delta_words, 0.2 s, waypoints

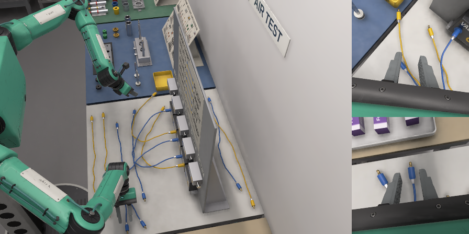R -201 1295 576, 10 82 -56, -98 -1 -19, 31. L -212 1190 1195, 44 82 37, 64 0 -77, 29. Base. Camera 1355, 0 76 65, 100 0 0

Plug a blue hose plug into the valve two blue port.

R right 0 L left 32 up 10 away 12 ccw 9 open 1 B500500500
